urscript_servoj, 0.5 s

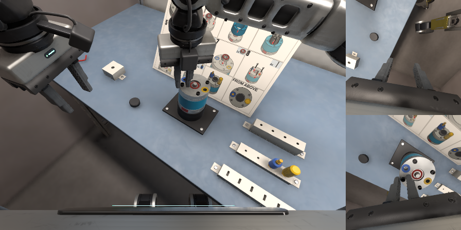R joints 84 20 -79 102 -95 100 73, 401 -26 147, 1 1 -100, 14 -99 0, 16. L joints 106 59 -92 132 -75 94 -38, 313 199 195, 0 0 -100, -93 36 0, 50. Torso joints 380. Base. Head 0 57. Camera 110 0 440, 54 0 -84, 0 -100 0
servoj([1.4602, 0.3443, -1.3748, 1.7758, -1.6495, 1.7400, 1.2705]) # right
rq_move(219) # right
servoj([1.8528, 1.0381, -1.5981, 2.3092, -1.3176, 1.6330, -0.6644]) # left
rq_move(139) # left
set_torso([0.380])
set_base([0.000, 0.000, 0.0000])
set_head([0.0003, 0.9997])

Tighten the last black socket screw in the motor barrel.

servoj([1.4705, 0.3462, -1.3869, 1.7730, -1.6383, 1.7256, 0.6533]) # right
set_head([-0.0003, 0.9982])
